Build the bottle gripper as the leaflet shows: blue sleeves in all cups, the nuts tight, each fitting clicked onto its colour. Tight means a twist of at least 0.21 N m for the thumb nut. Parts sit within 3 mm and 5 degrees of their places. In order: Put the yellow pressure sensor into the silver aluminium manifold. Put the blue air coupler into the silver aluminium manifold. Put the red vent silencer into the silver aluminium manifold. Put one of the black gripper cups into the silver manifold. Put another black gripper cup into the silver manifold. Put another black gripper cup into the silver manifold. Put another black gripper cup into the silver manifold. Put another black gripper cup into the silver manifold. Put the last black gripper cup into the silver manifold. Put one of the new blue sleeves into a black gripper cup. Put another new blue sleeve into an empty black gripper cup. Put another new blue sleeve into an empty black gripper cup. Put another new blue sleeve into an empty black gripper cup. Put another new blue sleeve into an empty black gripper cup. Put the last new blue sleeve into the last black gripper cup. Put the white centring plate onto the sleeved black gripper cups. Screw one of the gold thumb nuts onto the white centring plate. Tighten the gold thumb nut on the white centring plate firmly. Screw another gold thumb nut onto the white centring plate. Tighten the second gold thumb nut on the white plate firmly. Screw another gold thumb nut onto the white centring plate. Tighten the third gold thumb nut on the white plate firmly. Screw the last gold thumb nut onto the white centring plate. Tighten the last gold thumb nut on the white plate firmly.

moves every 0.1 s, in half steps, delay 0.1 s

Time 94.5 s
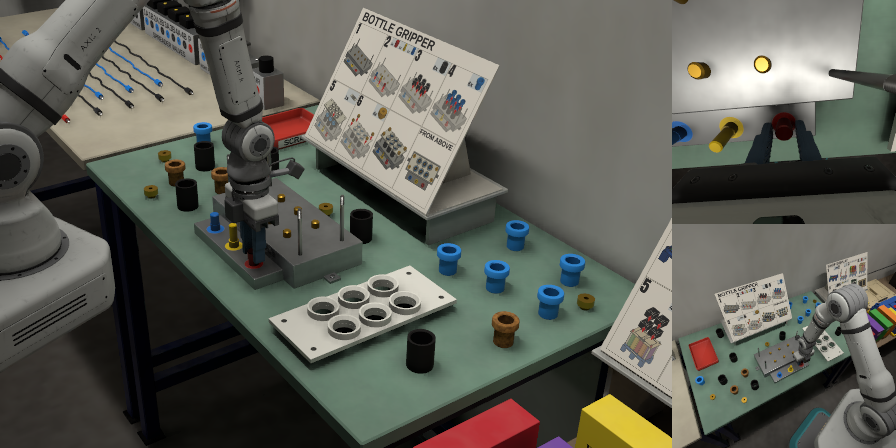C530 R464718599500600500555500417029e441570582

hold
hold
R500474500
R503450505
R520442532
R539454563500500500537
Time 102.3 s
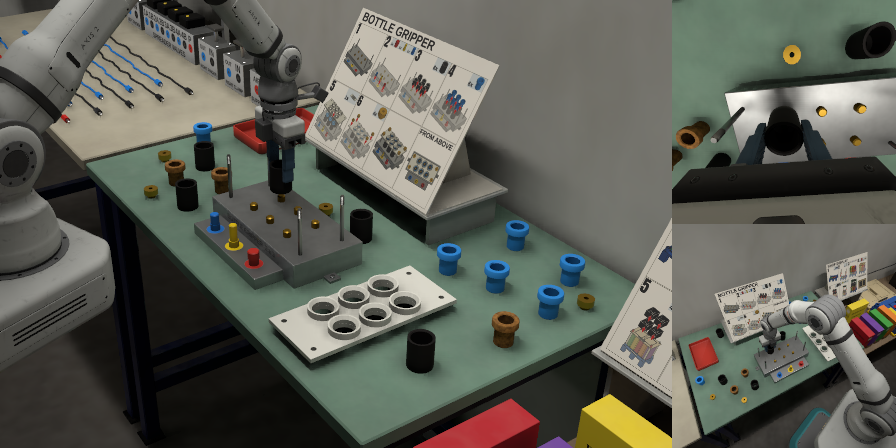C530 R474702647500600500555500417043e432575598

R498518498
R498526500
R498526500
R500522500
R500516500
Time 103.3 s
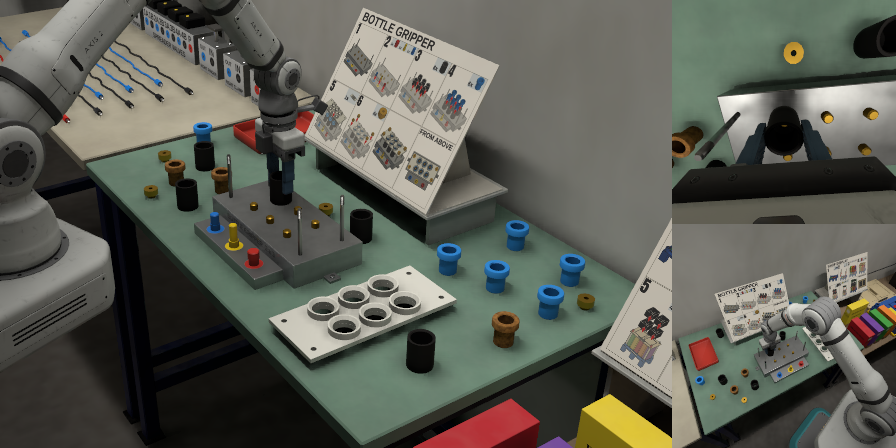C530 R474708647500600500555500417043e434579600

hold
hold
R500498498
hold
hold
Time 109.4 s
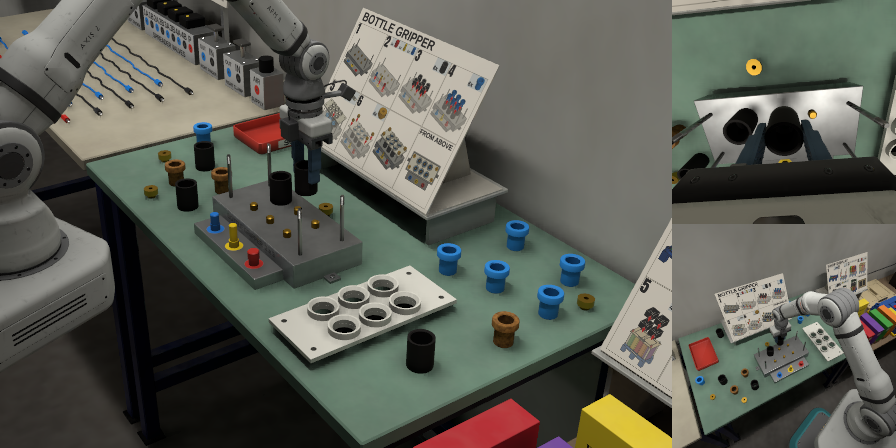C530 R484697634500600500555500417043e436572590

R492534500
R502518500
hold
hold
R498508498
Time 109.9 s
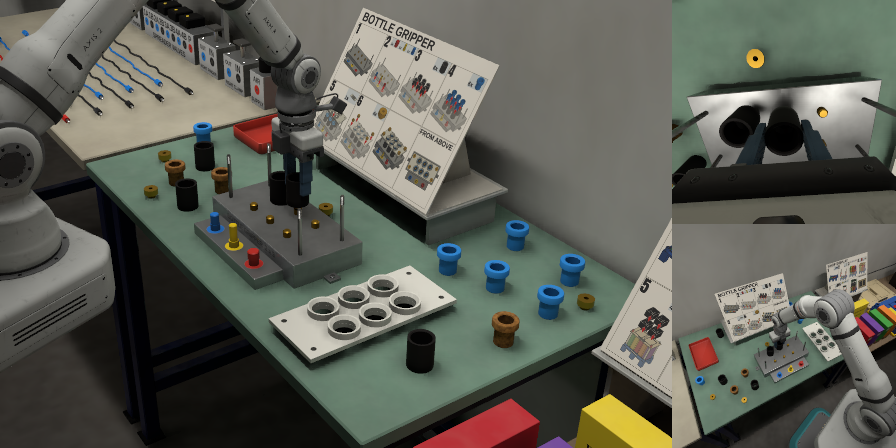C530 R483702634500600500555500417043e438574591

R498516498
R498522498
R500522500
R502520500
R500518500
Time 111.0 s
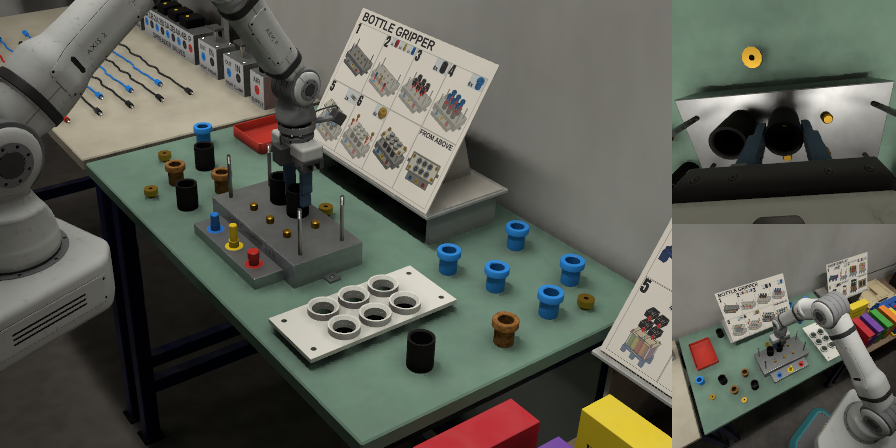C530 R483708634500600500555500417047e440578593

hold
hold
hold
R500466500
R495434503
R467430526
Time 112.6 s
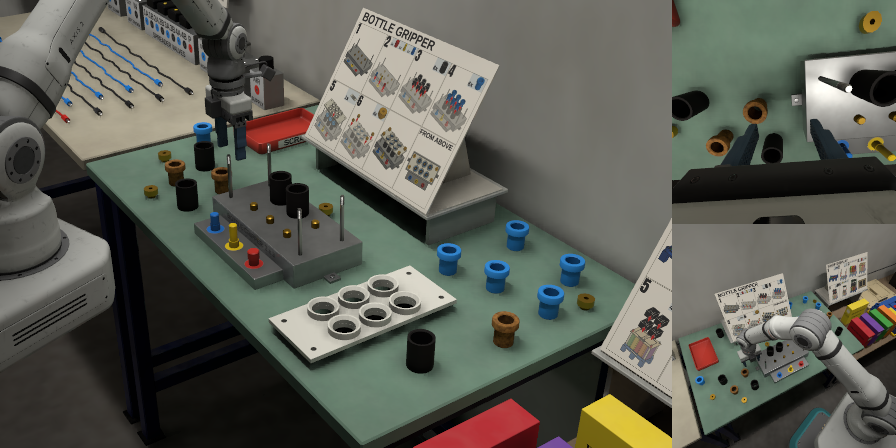C530 R445700674501600499555499417066e415579612

R445512603
R450514606
R452518605
R455528600
R459536589
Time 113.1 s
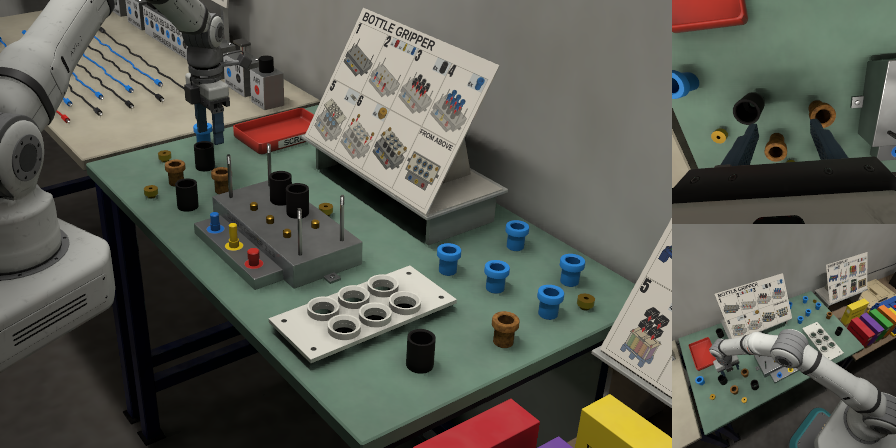C530 R432705700500600499555499417066e408596625

R473540562
R487536532
R496522511
hold
hold
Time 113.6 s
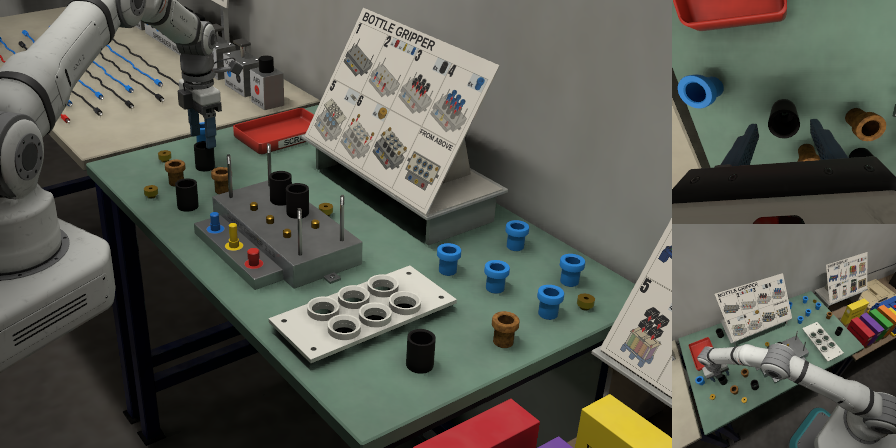C530 R428712709500600500555500417066e406608630

hold
hold
hold
R502508498500500502490
R502516498
R502530500500500500500
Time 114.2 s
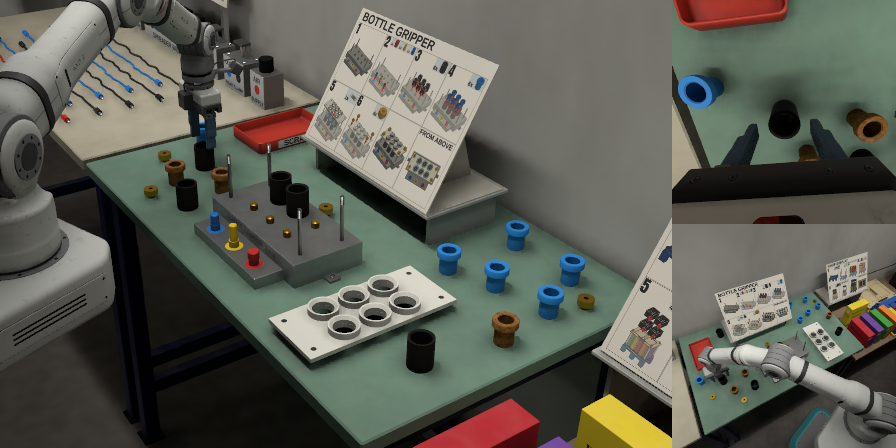C530 R428713709499600500555500417064e407609630

R500536500
R500534500
R500524500
R500512500
hold
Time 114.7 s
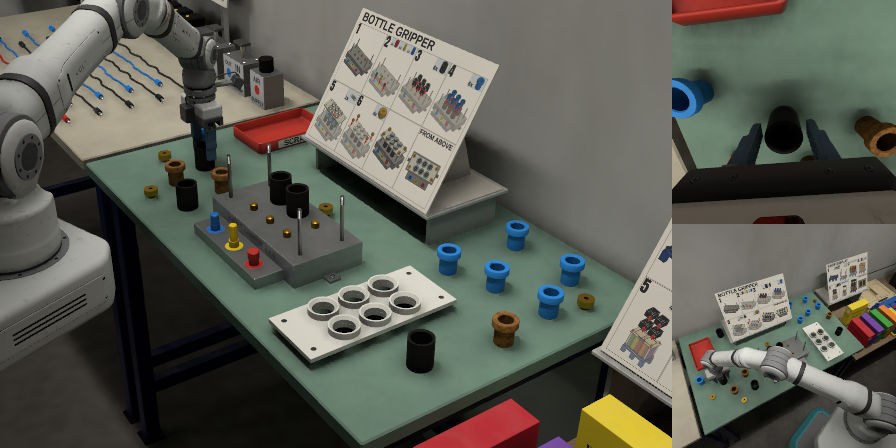C530 R428720709500600500555500417056e407614631

hold
R500500498500500500460
R500500500500500500460
R500500500500500500460
R500498500
R500498498500500500460
R500498500500500500490
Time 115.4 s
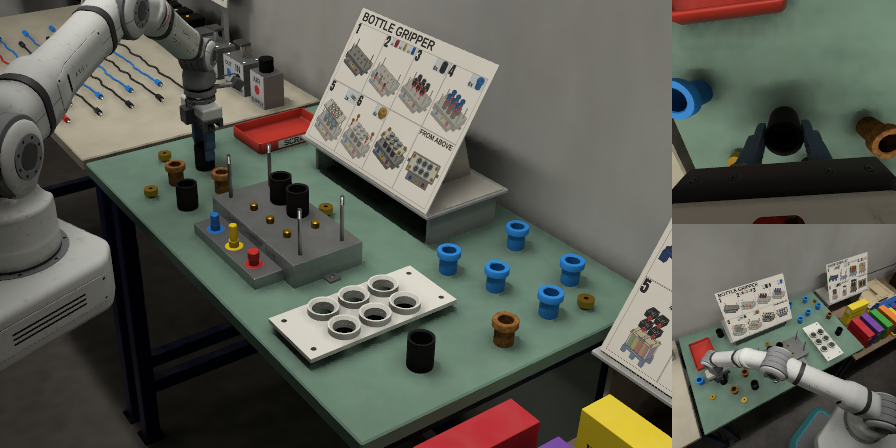C530 R428720709500600500555500417043e407614631

R500496500500500500490
R500476500500500500490
R500452498
R500436500
R500440500
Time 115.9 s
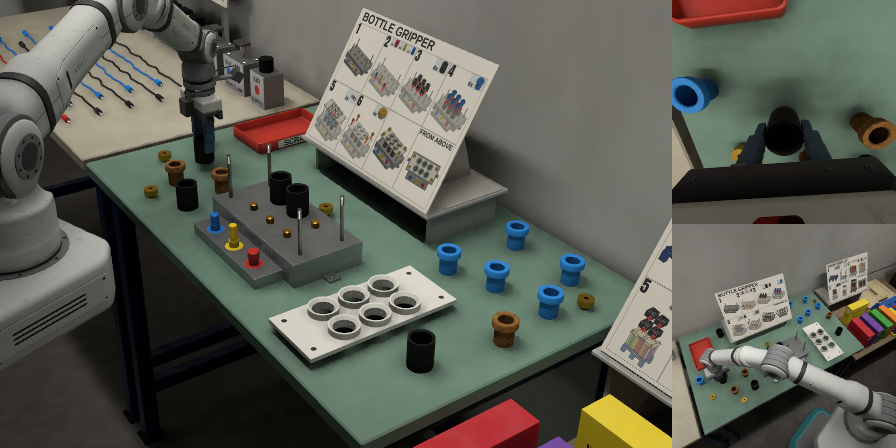C530 R428713709500600500555500417043e406608630

R500462500
hold
hold
hold
R503484495
R509466486
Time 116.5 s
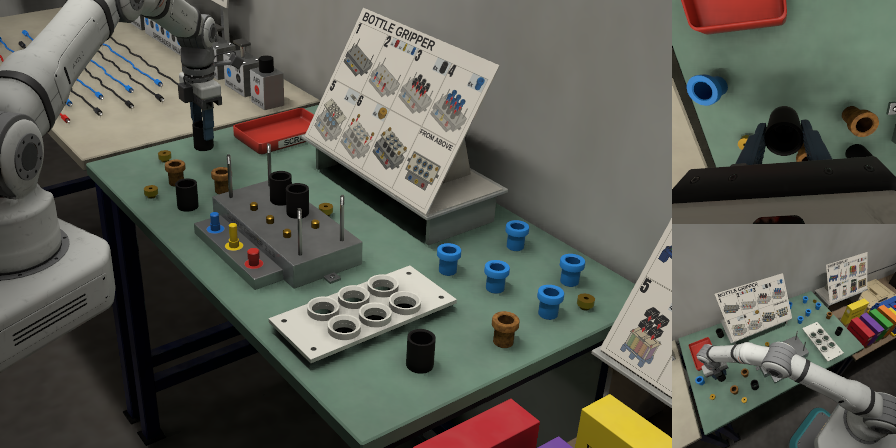C530 R428707708500600500555500417043e406605629

R529448465
R546444442
R563446424
R567454415
R567460409
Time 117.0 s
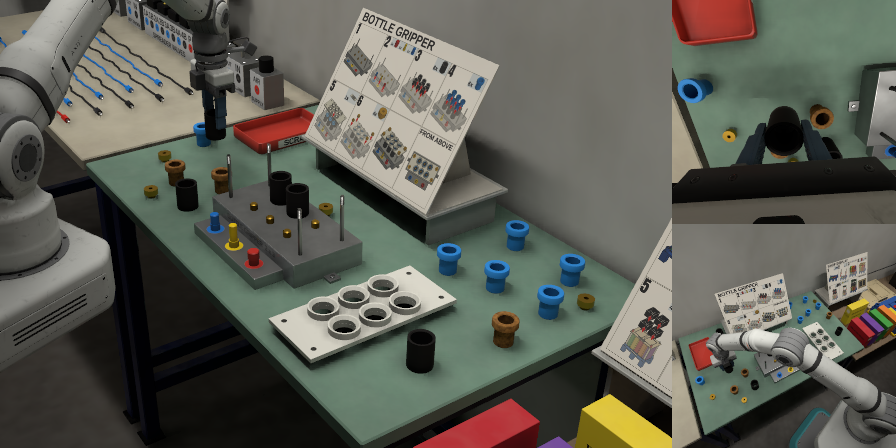C530 R440695694500600501555501417043e412588619

R565462405
R558462403
R551462400
R542464394
R535464392
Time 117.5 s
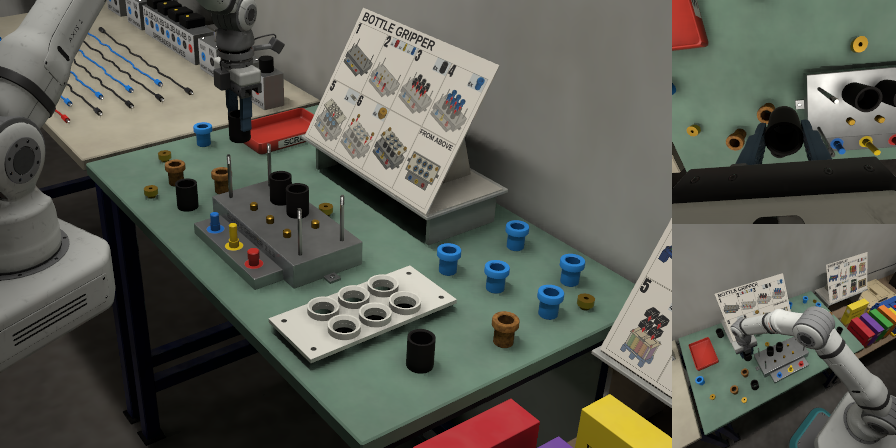C530 R454685669500600501555501417043e418571603

R528468389
R522478388
R519510395
R516544408
R512578438
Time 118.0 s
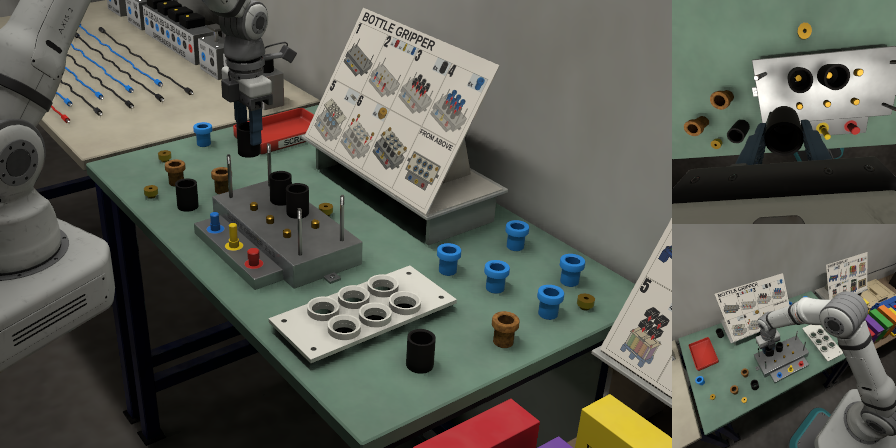C530 R460685642500600501555501417043e420561590

R507594470
R502582489
R500554498
R500524500
hold
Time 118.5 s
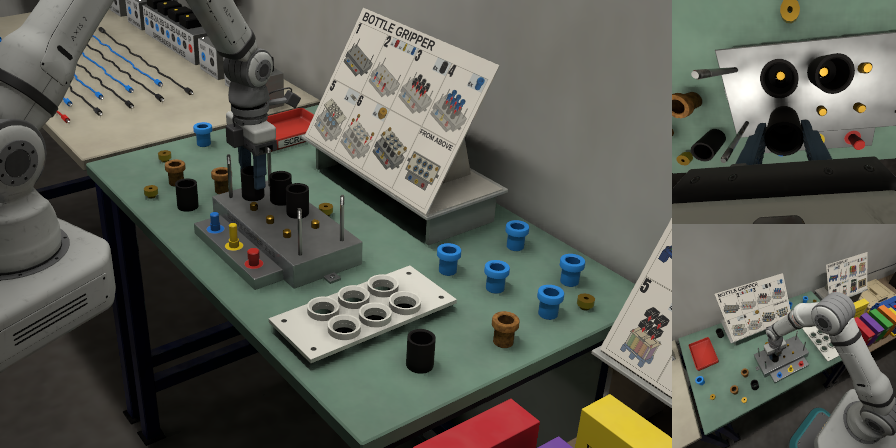C530 R461702638500600500555500417043e427568595

hold
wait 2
R500508498
R500518498
R500524498
R500524500
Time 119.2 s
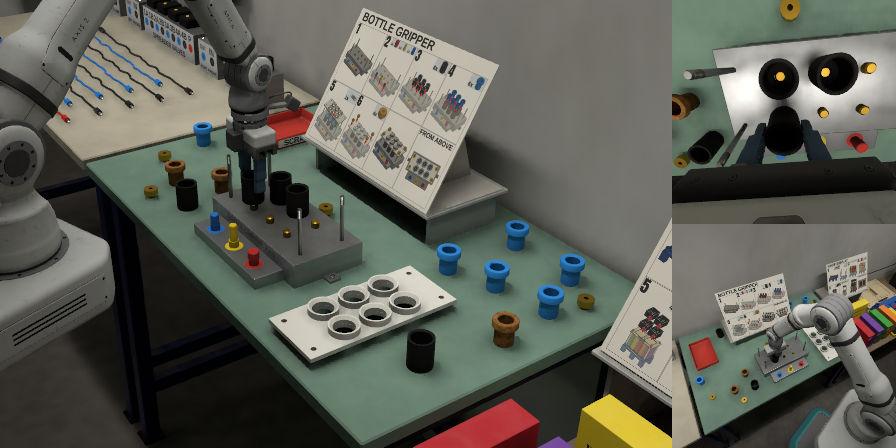C530 R461704638500600500555500417043e428570596

R500520500
R500516500
hold
hold
R500504498500500500514
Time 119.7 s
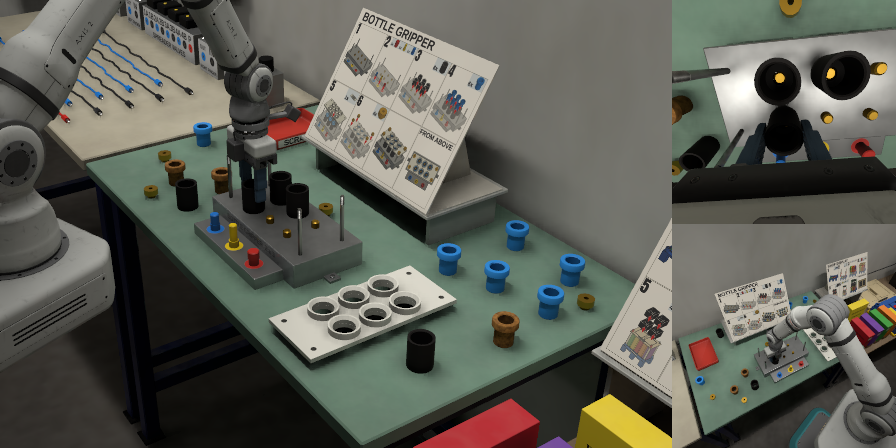C530 R461708638500600500555500417043e429572597

R500504498500500500508
hold
hold
hold
R498498500
hold
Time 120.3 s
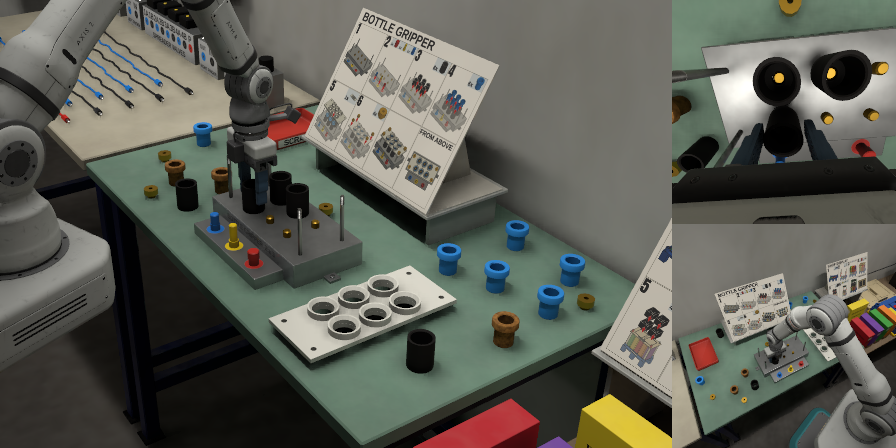C530 R461709638500600500555500417051e429572597

hold
hold
R500464500
R500428500
R492402500
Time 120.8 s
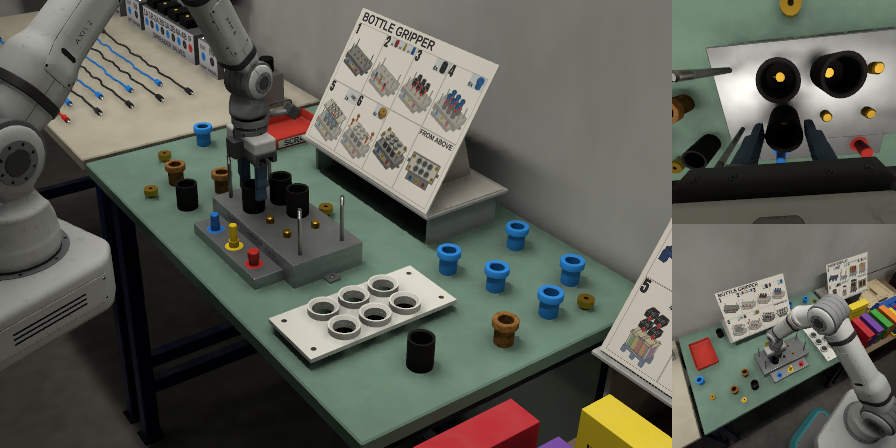C530 R461702638500600500555500417051e426568595

R480406501
R453432509
R425468515500500500515
R410506520
R410530529
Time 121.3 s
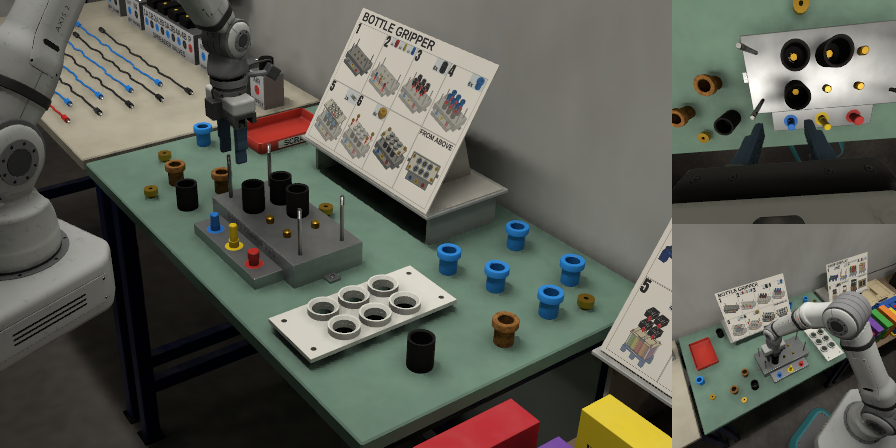C530 R448688641501600501555500417053e415558590

R417546539
R426548554
R435548566
R447548574
R456556567
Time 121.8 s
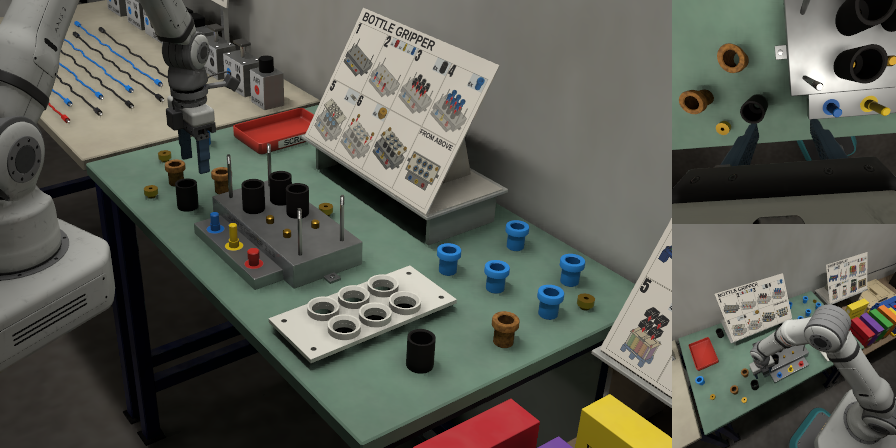C530 R430700655501600500555500417066e408566604

R465560555
R479552534
R491538516
R499520504
hold
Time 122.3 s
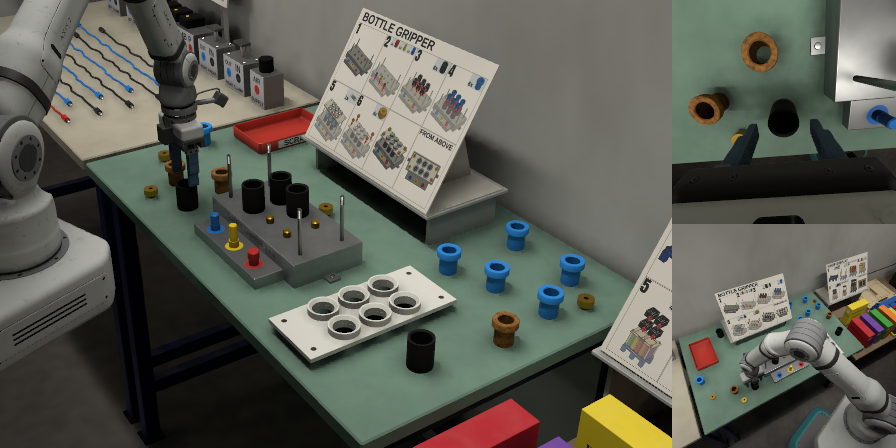C530 R425712663500600500555500417066e407576613

hold
hold
R500508498500500500490
R500518500
R500530500
R500534500
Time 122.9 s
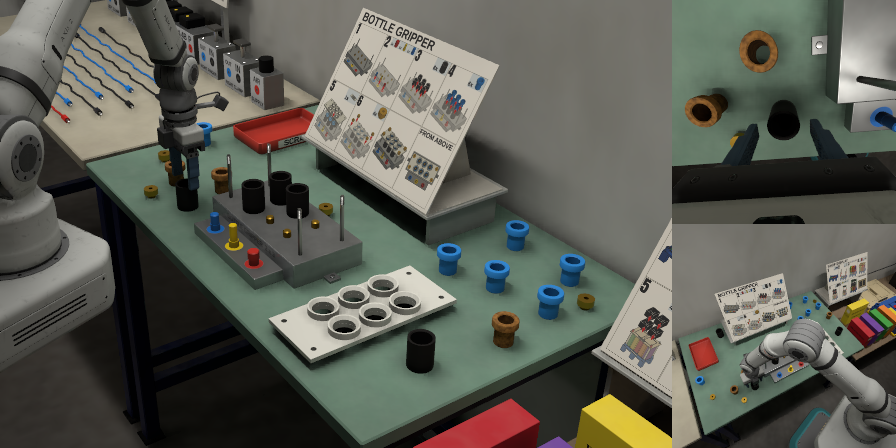C530 R425714663500600500555500417057e408578614

R500532498
R500524500
R500512500
hold
hold
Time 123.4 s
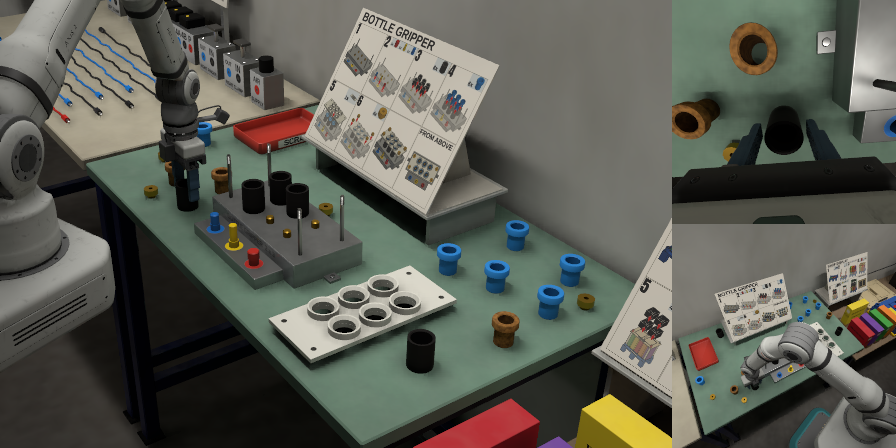C530 R425720663500600500555500417056e408582617

R500498500500500500460
R500500500500500500460
R500500500500500500460
R500500500500500500460
R500500500500500500490
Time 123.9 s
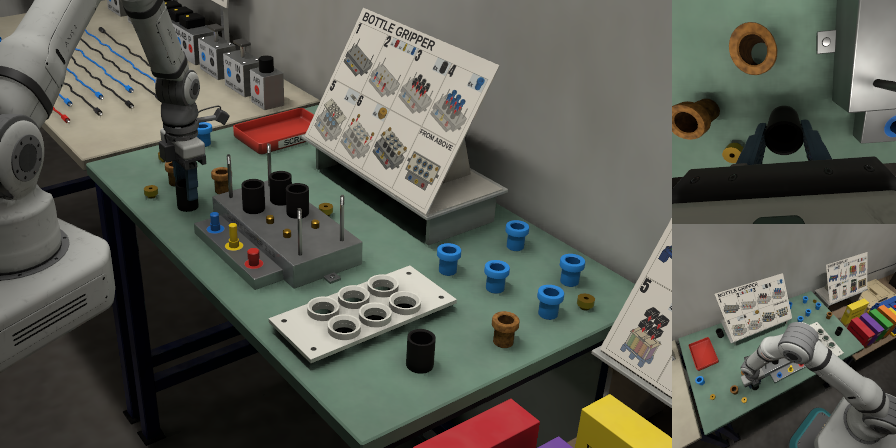C530 R425720663500600500555500417042e408582617

R500500500500500500490
R500496500500500500490
R500476500
R500452500
R500438498
R500440498
R500462500
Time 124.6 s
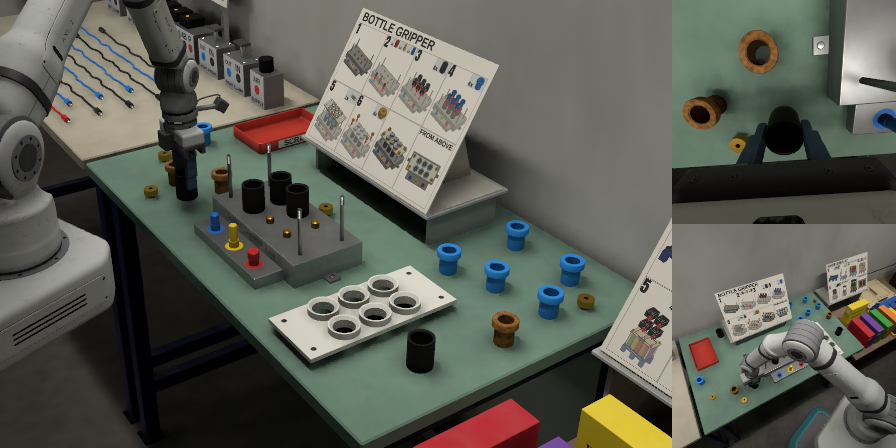C530 R425711663500600500555500417042e407575612

R500484500
hold
hold
R502482498
R505464493
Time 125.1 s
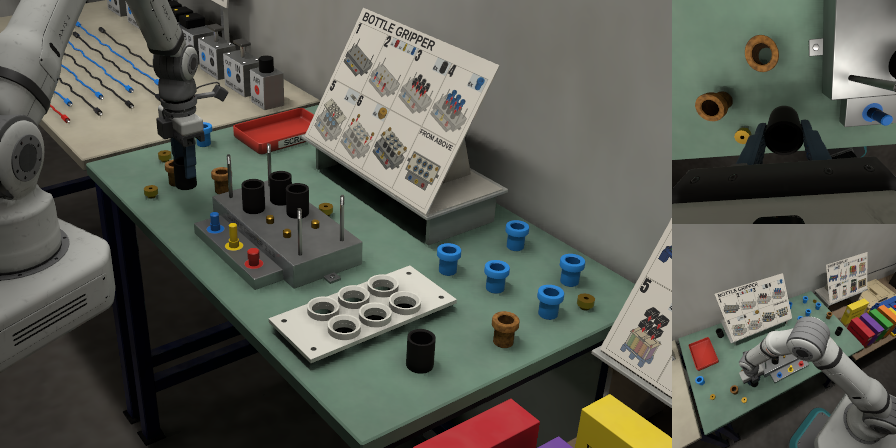C530 R425707663500600500555500417042e406573610

R516440472
R531432448
R548440423
R557460409
R567474409
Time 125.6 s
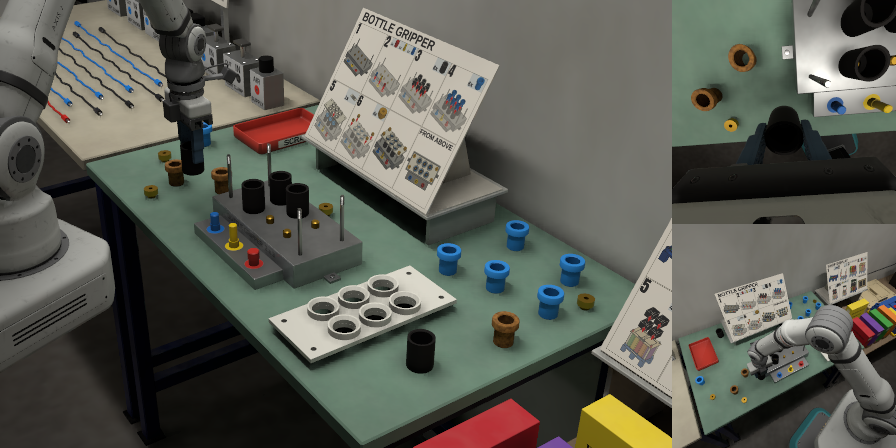C530 R434693649500600501555501417042e409561597

R579478414
R589480424
R598482435
R604488445
R605500456
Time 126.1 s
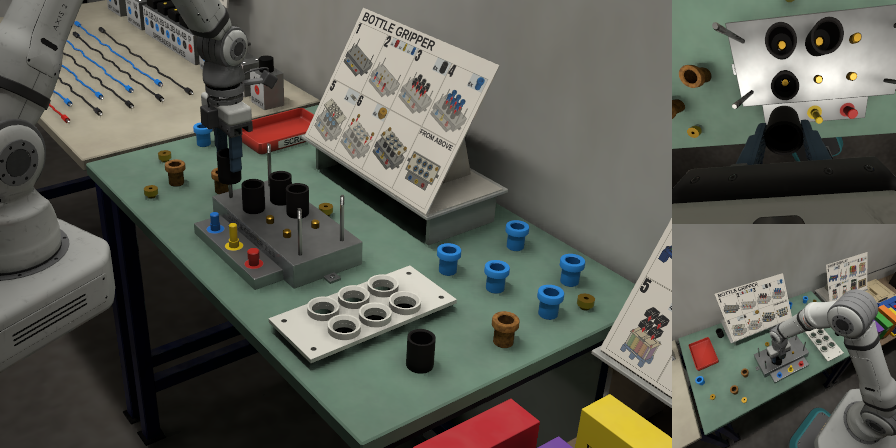C530 R456688630500600501555501417042e420557585

R587534468
R559566478
R530572489
R510552498
R500526500
